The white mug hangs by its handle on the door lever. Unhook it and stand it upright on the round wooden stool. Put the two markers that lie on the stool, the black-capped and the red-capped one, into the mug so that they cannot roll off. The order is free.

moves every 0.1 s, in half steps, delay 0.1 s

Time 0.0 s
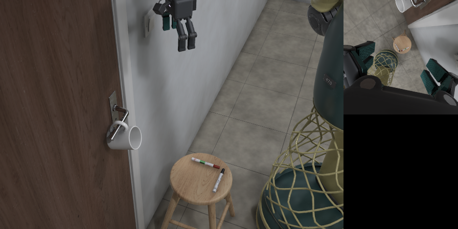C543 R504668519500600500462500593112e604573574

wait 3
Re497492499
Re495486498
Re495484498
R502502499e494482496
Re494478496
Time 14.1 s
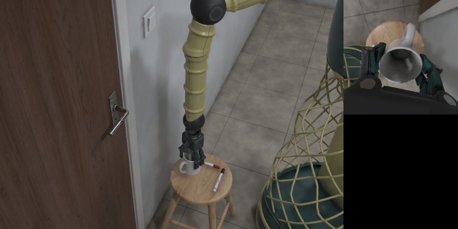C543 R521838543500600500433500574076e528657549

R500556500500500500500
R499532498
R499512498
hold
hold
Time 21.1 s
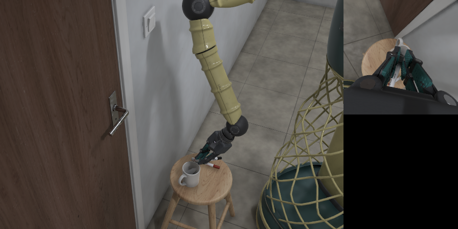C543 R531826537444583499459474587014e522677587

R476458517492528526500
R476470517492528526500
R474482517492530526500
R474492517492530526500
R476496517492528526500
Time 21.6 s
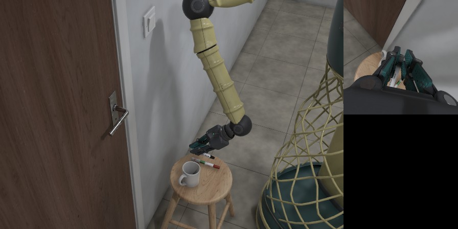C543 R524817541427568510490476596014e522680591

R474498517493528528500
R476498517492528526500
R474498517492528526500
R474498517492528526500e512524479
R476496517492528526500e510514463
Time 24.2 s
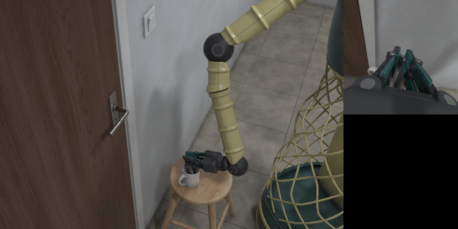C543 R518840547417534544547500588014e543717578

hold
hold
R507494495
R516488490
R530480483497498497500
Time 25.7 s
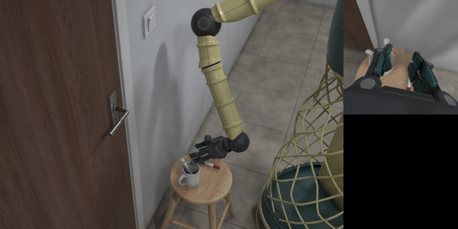C543 R528837553436570532544499590050e530700599

R492514545483498464500
R492512543481498464500
R494514544483498464500
R492514545484498465500
R492516543484498465500
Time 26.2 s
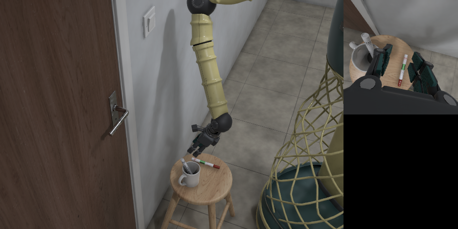C543 R526840565463591519542499591050e527689620

R494524538484498465500
R496532531484498465500
R497546522485498469500
R496552514488498477500
R498544507492500484500
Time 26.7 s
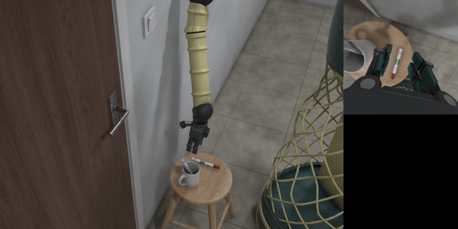C543 R525848574491600505540499592050e527685628

R498530501494500489500
hold
R502504499
hold
hold
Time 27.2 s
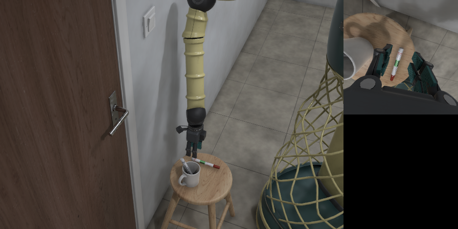C543 R525856574500600500539500592050e527688623

R500510500500500500488
R500522500
R500538500
R500550500
R500548500
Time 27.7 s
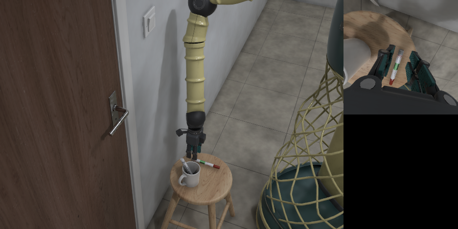C543 R525862574500600500539500592038e528692621

R500536500
R500522500
R500512500
R500504500
Re503502509
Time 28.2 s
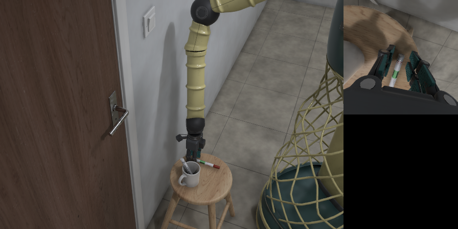C543 R525870574500600500539500592038e531699617

hold
R500500500500502500462
hold
hold
hold
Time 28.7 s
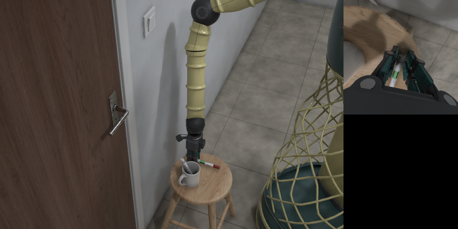C543 R525870574500600500540500592021e532700618

hold
hold
R502498499
R502490499501500502500
R499478498501500504500
R498460494505500507500
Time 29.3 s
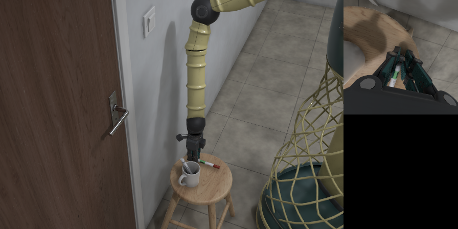C543 R525868574499600500540500592014e531699618

R495444487509502514500
R493432481514504523500
R491426475518506528500
R489420470519506531500
R489420470520506533500
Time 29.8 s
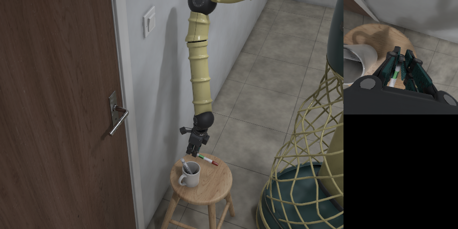C543 R523851570481598512543497590014e528691622

R488420470521506535500
R490422472521506535500
R490422472521506535500e490488453
R492424471523506534500e492492446
R491432469523506534500
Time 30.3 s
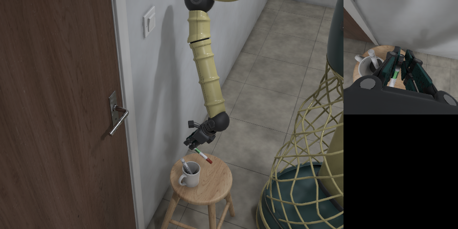C543 R520830563453583529549497587014e525685614

R491444467523506534500
R491462467523508534500
R490474465523508534500
R490482465522506533500
R490486465520506533500
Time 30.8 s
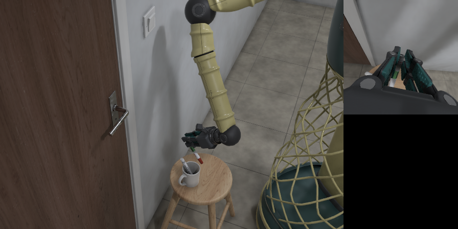C543 R517818554433558546555497583014e525687595

R492488465521506535500e529548424
R492488465523506534500e534550427
R493488467519506531500
R495490472516504526500
R500494481510502518500
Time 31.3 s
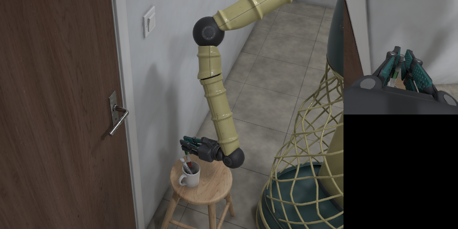C543 R514814545423527558560500580014e532698575

R500496487508502510500e513508464
R500498494504502505500e506500475
R501498496
hold
hold
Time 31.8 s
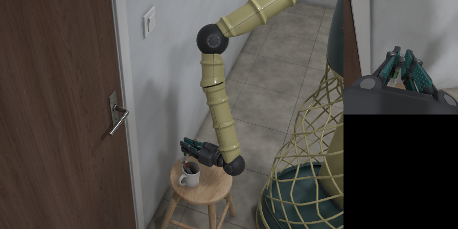C543 R514814542422519560561500579014e535701568

R502512499
R503526497
R509548495
R512566492
R514574491e547562482
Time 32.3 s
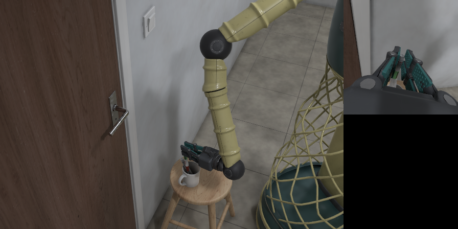C543 R515821542423519561562500579014e538705566

R514574491e550562485
R512562492e544552487
R508548493
R505528496
R504516499499498498520
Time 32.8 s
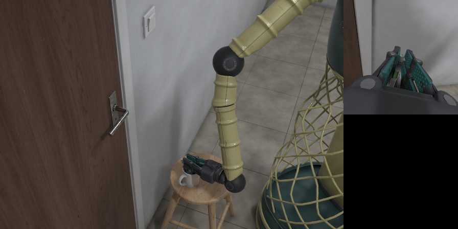C543 R518838540423519561562500579014e551720561

hold
R502500499500500500500
hold
R501498497
R506496494
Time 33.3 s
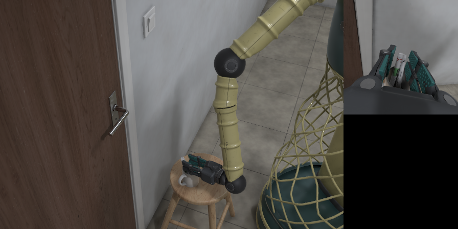C543 R518839540422519560561500579034e552722560

R516490486
R532478476
R541466467500500500540
R546454463500500500540
R546442463500500500540e484460465
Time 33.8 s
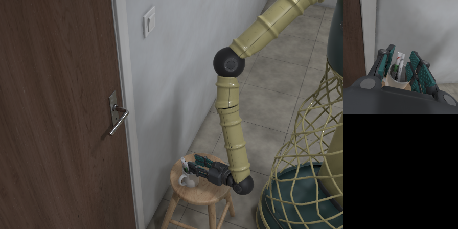C543 R525833534422520560561500579048e551719558

R543434464501502502520e481452464
R540436469e483460474
R530452477e489474487
R517470488
R509486495
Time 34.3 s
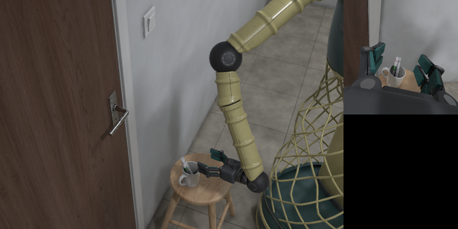C543 R536818526422519560561500579080e546708551

hold
hold
hold
hold
hold
